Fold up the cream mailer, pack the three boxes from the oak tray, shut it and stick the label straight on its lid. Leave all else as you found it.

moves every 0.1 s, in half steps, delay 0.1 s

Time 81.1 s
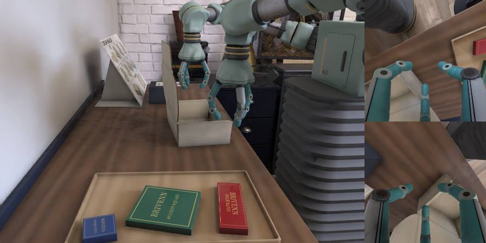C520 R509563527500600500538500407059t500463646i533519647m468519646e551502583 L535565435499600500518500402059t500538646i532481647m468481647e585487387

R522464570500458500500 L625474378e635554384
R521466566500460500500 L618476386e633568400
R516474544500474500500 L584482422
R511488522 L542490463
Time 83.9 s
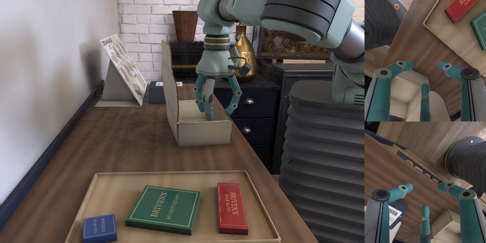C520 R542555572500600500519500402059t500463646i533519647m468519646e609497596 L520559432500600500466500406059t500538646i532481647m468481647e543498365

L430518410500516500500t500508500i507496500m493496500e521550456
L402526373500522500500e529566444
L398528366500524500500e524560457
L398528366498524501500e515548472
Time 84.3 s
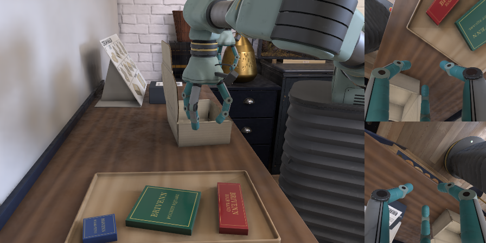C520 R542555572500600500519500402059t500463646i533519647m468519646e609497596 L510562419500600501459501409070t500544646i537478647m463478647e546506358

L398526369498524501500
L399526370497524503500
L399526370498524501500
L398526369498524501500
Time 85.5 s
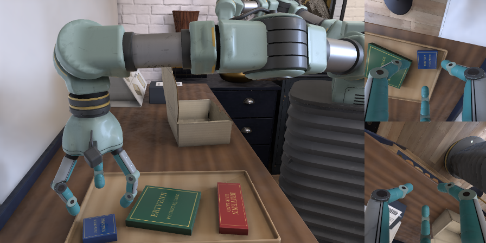C520 R542555572500600500519500402059t500463646i533519647m468519646e609497596 L465576360501600500430501429074t500546646i539477647m461477647e535514369

hold
hold
hold
hold
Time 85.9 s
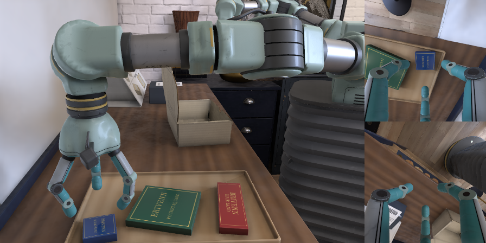C520 R542555572500600500519500402059t500463646i533519647m468519646e609497596 L464575360500600500430500429074t500546646i539477647m461477647e535514369

L504496505
L505496506
hold
hold
hold
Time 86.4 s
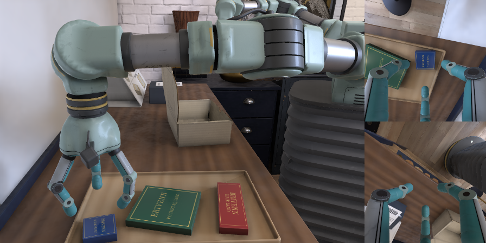C520 R542555572500600500519500402059t500463646i533519647m468519646e609497596 L464575360500600500430500429074t500546646i539477647m461477647e535514369

L506528501
L506560501500498500500
L506570501
L504552502
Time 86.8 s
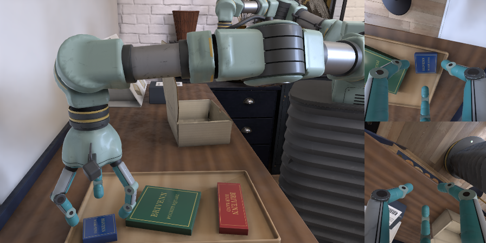C520 R542555572500600500519500402059t500463646i533519647m468519646e609497596 L465582360501600500430500428074t500546646i539477647m461477647e535517368

L504530502
L504516502
L504506502
hold
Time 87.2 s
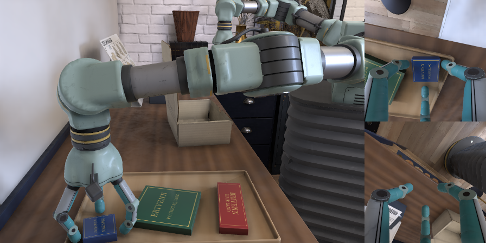C520 R542555572500600500519500402059t500463646i533519647m468519646e609497596 L464589360500600500430500428074t500546646i539477647m461477647e534520368

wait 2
L506496498t500492500i493504500m507504500
L506496495t500488500i490506500m510506500
L508496494t500488500i490506500m510506500
L506496495t500492500i497502500m510506500
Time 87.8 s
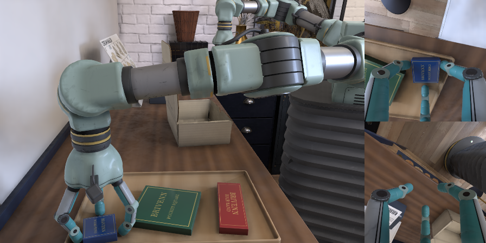C520 R542555572500600500519500402059t500463646i533519647m468519646e609497596 L465589360500600500430500428064t500540646i535480647m465480647e535521368

Lt500498499i497504499m502501499
L504496499t500496498i492508497m504502498
Lt500494498i488510496m505503497
Lt500492498i489510496
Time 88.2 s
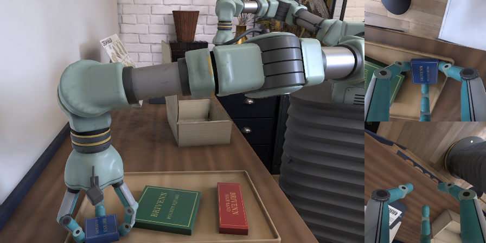C520 R542555572500600500519500402059t500463646i533519647m468519646e609497596 L465589359500600500430500428056t500538647i533479647m473484646e535521368

L504488499t500490498i489511497m506504498
L504478499
L504454499t500490498
L507436505
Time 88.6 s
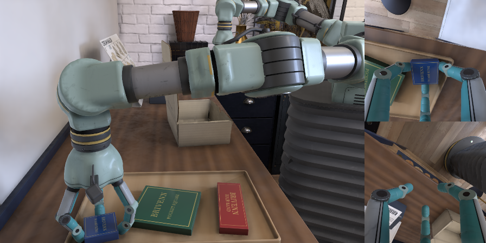C520 R542555572500600500519500402059t500463646i533519647m468519646e609497596 L465588359500600500430500428053t500537646i531479646m474485645e535520367

L523434525
L545446548500502500500i490512497m505502499
L562454565
L569452573500502500500
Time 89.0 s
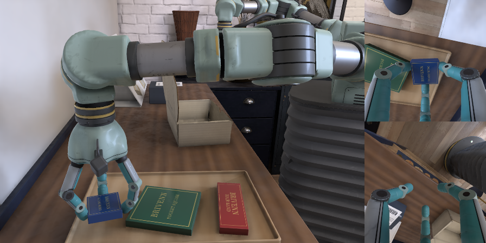C520 R542555572500600500519500402059t500463646i533519647m468519646e609497596 L468578362500600500430500428053t500537647i532480647m475486645e539515363

L571450576500502500500
L571450579
L577462586502502499500i490513496
L588476596502504499500
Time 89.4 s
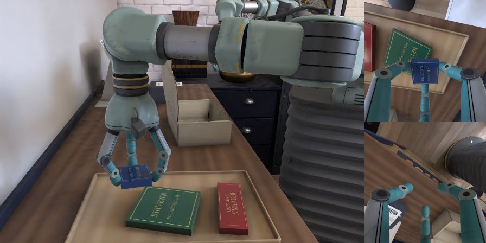C520 R542555572500600500519500402059t500463646i533519647m468519646e609497596 L480570376499600499429499429053t500537647i532480647m475485645e548514355

L598490605
L601496608
L601498611502502499500
L599498610500504497500e487484513
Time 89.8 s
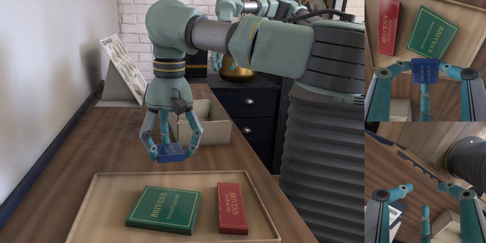C520 R542555572500600500519500402059t500463646i533519647m468519646e609497596 L496567394499600500428499431053t500538647i533481647m476485645e552516351

L601496611
L599496610
L601498611503502497500
L599498610503504497500
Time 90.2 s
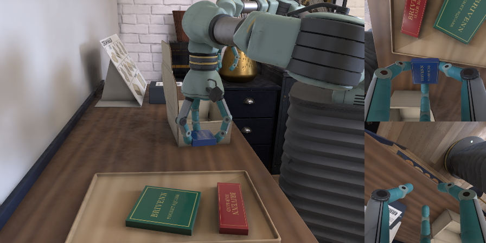C520 R542555572500600500519500402059t500463646i533519647m468519646e609497596 L513567414499600499427499432053t500538647i533481647m476485645e549513354

L572498617
L530500629502504499500e422456607
L490502641m503502499
L473502645502504499500
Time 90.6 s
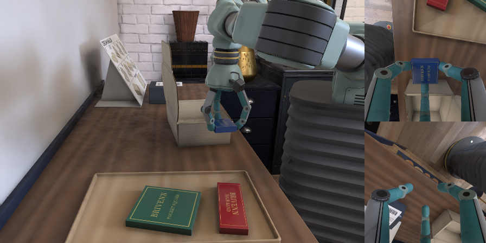C520 R542555572500600500519500402059t500463646i533519647m468519646e609497596 L525567434499600499426499433053t500538647i533481647m476485645e539507366

L470500645
L472500644
L480500613502502499500
L491500565
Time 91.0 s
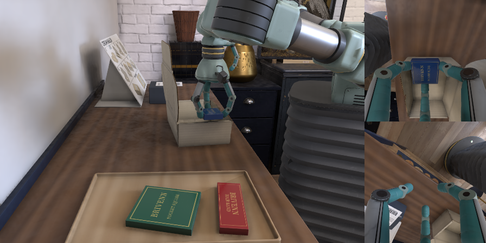C520 R542556572500600500519500402059t500463646i533519647m468519646e609497596 L519568460500600499424499435053t500538647i533481647m476485645e526502391

Lt500489497m502502499
hold
L500498497503500500500
hold
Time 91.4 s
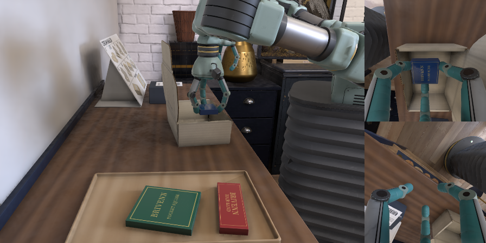C520 R542555572500600500519500402059t500463646i533519647m468519646e609497596 L518568468500600499424500435053t500538647i533481647m475485645e523502399

hold
L500520503
L499556506500502500500
L501586504
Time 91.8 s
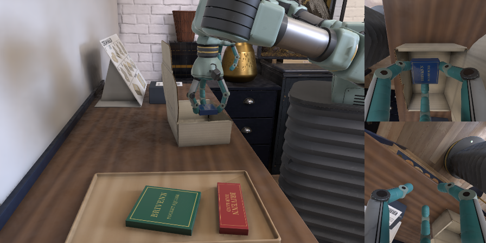C520 R542555572500600500519500402059t500463646i533519647m468519646e609497596 L518569469500600500424501435053t500538647i533481647m475485645e523502398

L500596503
L500580500m501502500
L502556499
L504530499
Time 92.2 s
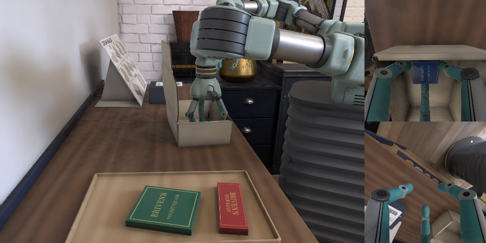C520 R542555572500600500519500402059t500463646i533519647m468519646e609497596 L517585469501600500423501436053t500538647i533481647m475485645e520512400

L504514499
hold
hold
hold
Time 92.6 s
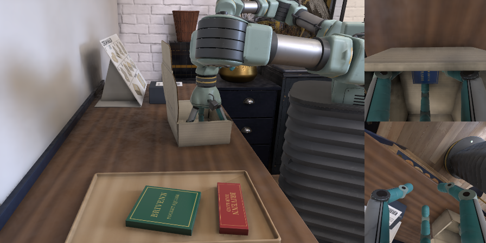C520 R542555572500600500519500402059t500463646i533519647m468519646e609497596 L517590469501600500423501436054t500538647i533481647m475485646e520515400

hold
hold
L500498497
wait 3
Lt500492498i492508497m501501499
Lt500498500i498503500m501500500
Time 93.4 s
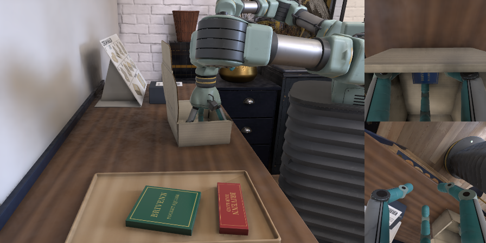C520 R542555572500600500519500402059t500463646i533519647m468519646e609497596 L517590469501600500423501436054t500538647i533481647m475485646e520515400

Lt500501500i501500500m499500500
Lt500502500i502499500m498499500
Lt500503500i503499500m497498500
Lt500504500i504498500m495497500
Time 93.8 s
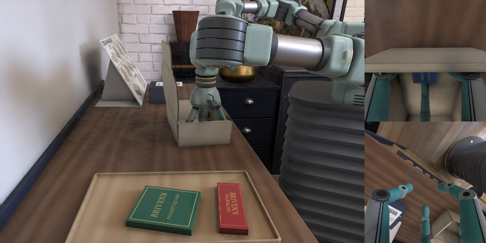C520 R542555572500600500519500402059t500463646i533519647m468519646e609497596 L517590469501600500423501436057t500540647i534479647m474485645e520515400

Lt500508500i507497500m488493501
Lt500505500i504498500m489494501
Lm491495501
hold
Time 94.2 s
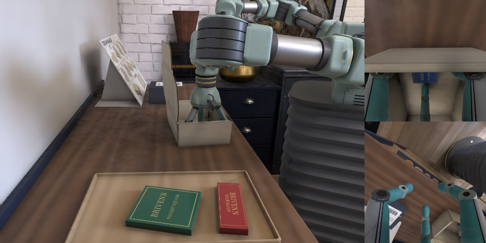C520 R542555572500600500519500402059t500463646i533519647m468519646e609497596 L517590469501600500423501436073t500546647i540477647m463479646e520515400

hold
L502496499
L502492499
L502480499e501484504
L502462499
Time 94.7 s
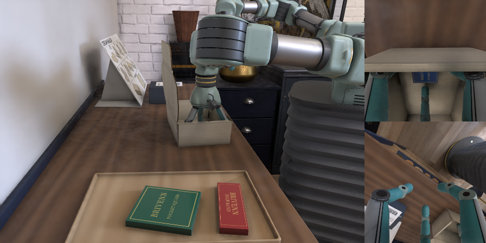C520 R542555572500600500519500402059t500463646i533519647m468519646e609497596 L517589469501600500423501436075t500546647i540477647m461477647e520515400

L503434500
L504412499
L503396500
L504398489
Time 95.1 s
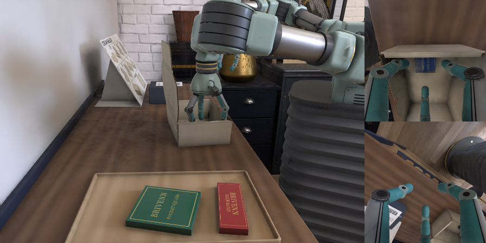C520 R542555572500600500519500402059t500463646i533519647m468519646e609497596 L517577469500600500423500436075t500546647i540477647m461477647e521508399

L511426454500498500500
L519460416500496500500
L527484389500494500500
L528492383500494500500
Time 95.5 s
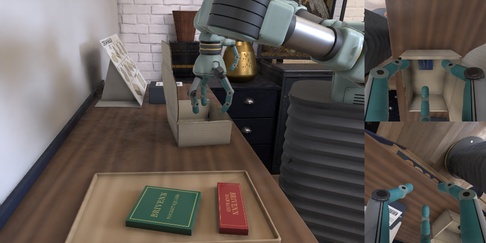C520 R542556573500600500519500402059t500463646i533519647m468519646e609497596 L519565460500600501424500435075t500546647i540477647m461477647e525501392

L521498388
L515504393497496500500
L511508397497496500500
L501510395497494500500
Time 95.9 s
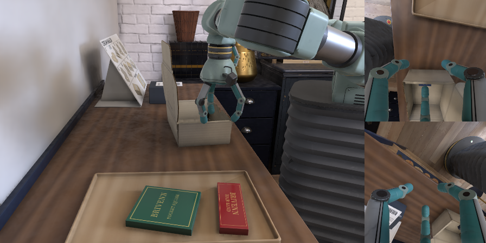C520 R542555572500600500519500402059t500463646i533519647m468519646e609497596 L523566439500600501426500432075t500546647i540477647m461477647e535505372

L471514381500494500500e566538416
L437518365500494500500
L412518354500494500500
L405520352498492501500
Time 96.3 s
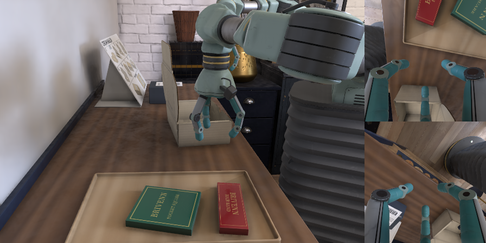C520 R542555572500600500519500402059t500463646i533519647m468519646e609497596 L517569417500600501429501430075t500546647i540477647m461477647e547512356

L403520352497492500500
L404520354496492501500
L404518354497494503500
L413516364497494503500
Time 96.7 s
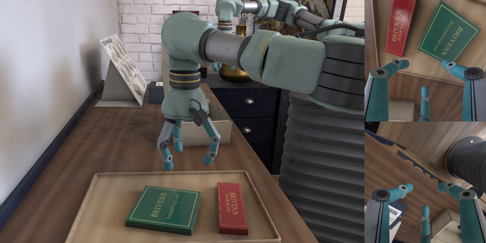C520 R542555572500600500519500402059t500463646i533519647m468519646e609497596 L500573390501600501432502427075t500546647i540477647m461477647e555520348

L443510407
L473502458
L495496494
hold
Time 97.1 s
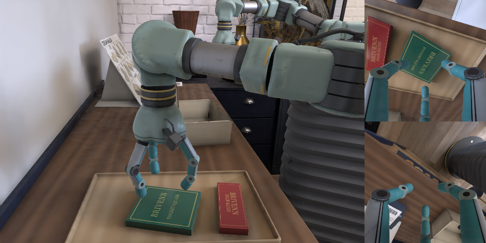C520 R542555572500600500519500402059t500463646i533519647m468519646e609497596 L490576375501600501434501425075t500546647i540477647m461477647e555521348

hold
hold
hold
L501496502
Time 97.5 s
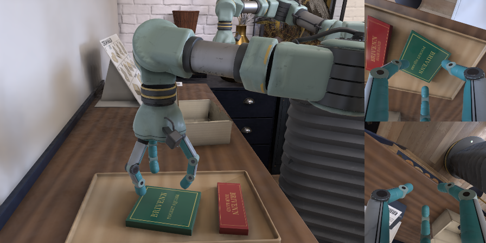C520 R542555572500600500519500402059t500463646i533519647m468519646e609497596 L490575375500600500434500425075t500546647i540477647m461477647e555521348

hold
hold
hold
L504508502t500504500i504498500m495497500
L503520500t500513500i512493500m488493500
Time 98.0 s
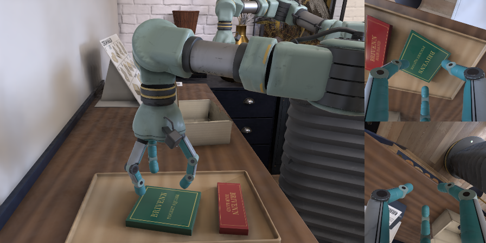C520 R542555572500600500519500402059t500463646i533519647m468519646e609497596 L490575375500600500434500425076t500546647i540477647m461477647e555521348

L503528500t500521500i519489500m481489500
L503528500t500525500i523487500m477487500
L503528500t500521500i521488499m480489500
L503528500t500515500i514492499m485492499
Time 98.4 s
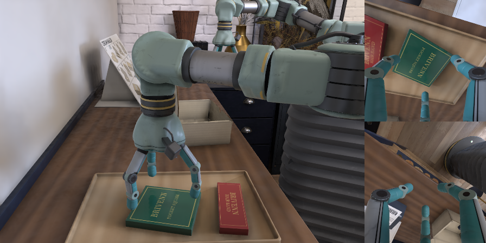C520 R542555572500600500519500402059t500463646i533519647m468519646e609497596 L490581375500600500434500425123t500570647i560465648m440465647e555522348

L503532500
L503534500t500504500
L503528500t500502499
L503518500t500501499
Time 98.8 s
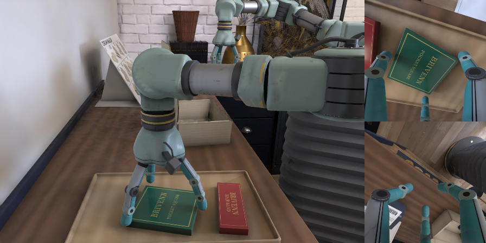C520 R542555572500600500519500402059t500463646i533519647m468519646e609497596 L490587375500600500434500425142t500582647i571459647m429459646e555523348

hold
hold
L504496502
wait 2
Lt500495500i497502500m504502500
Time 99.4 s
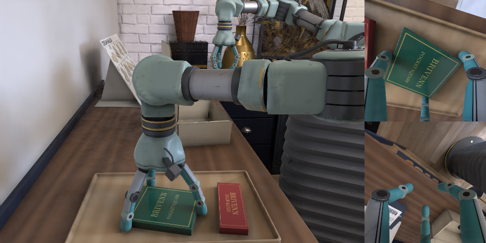C520 R542555572500600500519500402059t500463646i533519647m468519646e609497596 L490589375500600500434500425142t500582646i571459647m429459646e555523348

Lt500488500i490506500m511506500
Lt500496502i496503502m505503502
Lt500494502i492505503m508505503
Lt500492503i489506504m512507505
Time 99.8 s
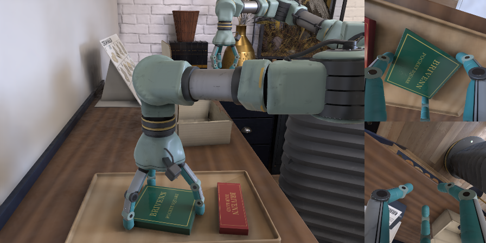C520 R542555572500600500519500402059t500463646i533519647m468519646e609497596 L490589375500600500434500425138t500577647i567462647m433461647e555523348

Lm512507504
Lt500492502i489506503m511507503
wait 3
L503496500
L503490500
L503478500
L501456502
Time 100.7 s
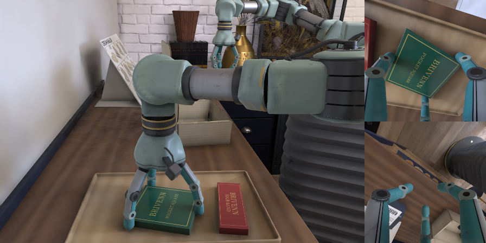C520 R542555572500600500519500402059t500463646i533519647m468519646e609497596 L490588375500600500434500425135t500576648i565463648m435462648e555523348

L505436506
L524424532500496500500
L547424562500492500500
L561426585500490500500e498480504
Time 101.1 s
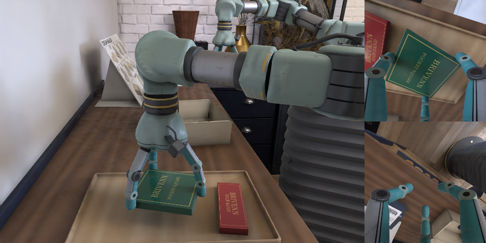C520 R542555572500600500519500402059t500463646i533519647m468519646e609497596 L492578378500600500435500424135t500576648i565463648m435462648e555522348

L566432591500490500500e495472507
L568452597500490500500e486476512
L573476600500488497500e482480515
L574494605500490497500e474480522
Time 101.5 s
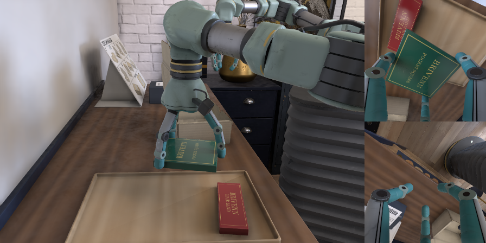C520 R542555572500600500518500402059t500463646i533519647m468519646e609497596 L503567395499600500440499420135t500576648i565463648m435462648e556519348

L576496606502490499500
L576496606502490499500
L577496608502490499500
L576498606502490499500
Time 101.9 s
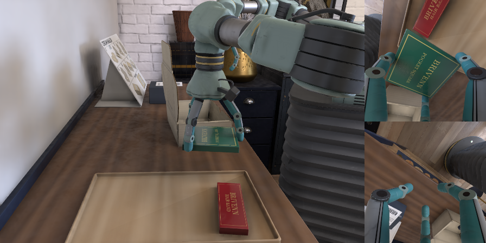C520 R542555572500600500519500402059t500463646i533519647m468519646e609497596 L516567414500600500445499416134t500576648i565463648m435462648e551515352

L570498608502490499500m510508503
L535498617502488499500e430460587
L494498627502488499500
L467500635502488499500
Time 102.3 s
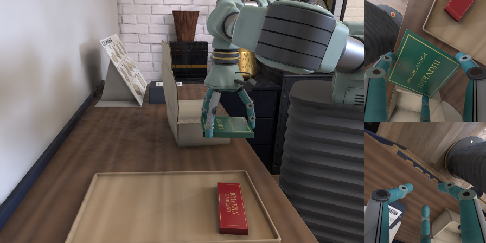C520 R542555572500600500519500402059t500463646i533519647m468519646e609497596 L525567434500600499451499413134t500576648i564463648m434463648e541510363

L458500637503490500500
L459500636503490500500
L459498636501490502500
L459500636501488502500t500491502i492505502
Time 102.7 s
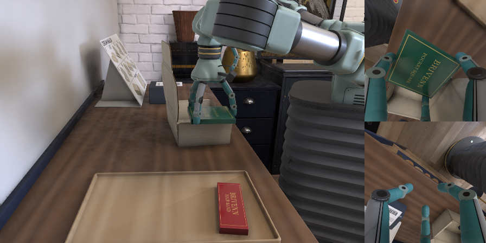C520 R542556572500600500519500402059t500463646i533519647m468519646e609497596 L517568458501600500457500410134t500576648i564463649m434463648e527504386

L458498634501488502500
L460500633501488502500
L462498626501490502500
L475498586
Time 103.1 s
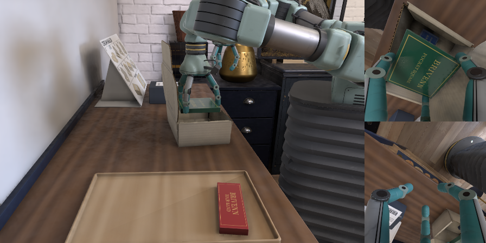C520 R542555572500600500519500402059t500463646i533519647m468519646e609497596 L509568482500600499464499407134t500576648i564463649m434463648e520504410

L488498539
hold
hold
L502496496
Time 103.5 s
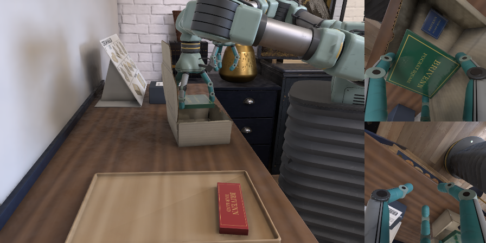C520 R542555572500600500519500402059t500463646i533519647m468519646e609497596 L506568491500600500466500406134t500576648i564463649m434463648e519504421

hold
hold
L506532501500498500500
L510566499500496500500
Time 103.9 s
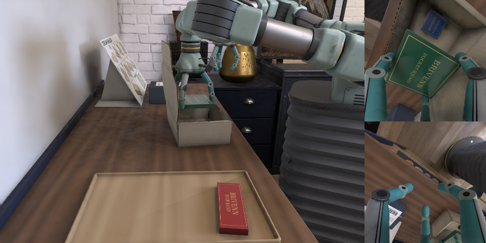C520 R542555572500600500519500402059t500463646i533519647m468519646e609497596 L506568491500600500466500406134t500576648i564463649m434463648e519504421

L510594497
L506592498e491552508
L503570497e494540508
L503544500
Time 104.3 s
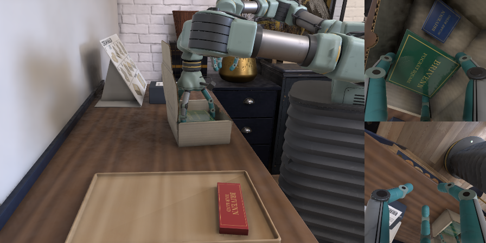C520 R542556572500600500519500402059t500463646i533519647m468519646e609497596 L507584491500600500467500405134t500576648i564463649m434463648e517513422

L502520499
L502510499
hold
hold
